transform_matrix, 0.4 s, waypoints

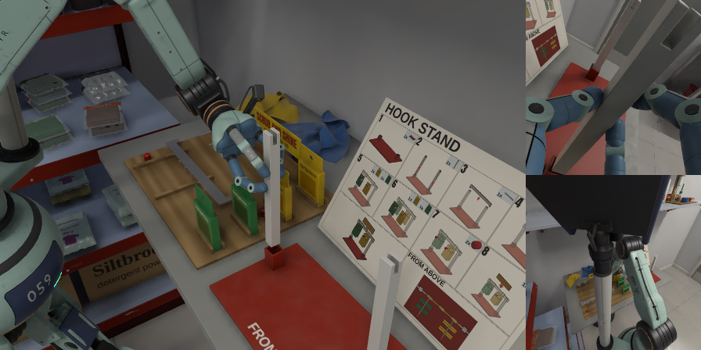R 469 151 218, 71 -66 -24, -68 -73 0, 24, tips 0 -18 147, 16 12 147, -18 13 147. Base. Camera 641 -471 672, -23 78 -58, 97 25 -4
matrix: 0.175 -0.678 0.714 0.469 -0.166 -0.735 -0.658 0.151 0.971 -0.003 -0.241 0.218; gripper: 0.024; thumb: 0.000 -0.018 0.147; index: 0.016 0.012 0.147; middle: -0.018 0.013 0.147
base: 0.000 0.000 0.000

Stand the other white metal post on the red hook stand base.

matrix: 0.157 -0.678 0.718 0.465 -0.154 -0.735 -0.661 0.152 0.976 -0.007 -0.219 0.210; gripper: 0.010; thumb: 0.000 0.000 0.138; index: 0.012 0.000 0.143; middle: -0.013 0.000 0.143
